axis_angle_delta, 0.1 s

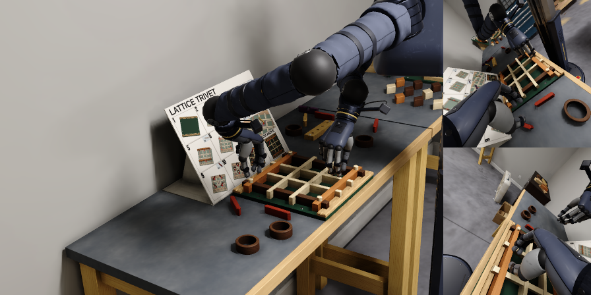R 208 134 79, 0 0 -100, 38 93 0, 23, tips 15 28 124, 23 65 126, 6 66 125, -10 40 66, -21 39 60. L 414 308 142, 0 0 -100, 37 93 0, 23, tips 15 -28 124, 24 -66 126, 6 -66 126, -10 -40 66, -21 -39 59. Base. Camera -2 1783 866, 29 -87 -39, -95 -29 -6

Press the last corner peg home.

right position: -1.4 -3.9 0.0; rotation: -0.93 0.36 0.09 0.3; gripper: 2.2; thumb: 0.0 0.0 0.0; index: 0.0 0.0 -0.1; middle: 0.0 -0.1 0.0; ring: 0.0 0.0 0.0; little: 0.0 0.0 0.0
left position: 0.0 0.0 0.0; gripper: 2.4; thumb: 0.0 0.0 0.0; index: 0.0 0.0 0.0; middle: 0.0 -0.1 0.0; ring: 0.0 -0.1 0.0; little: 0.0 0.0 -0.1
base: 0.0 0.0 0.0
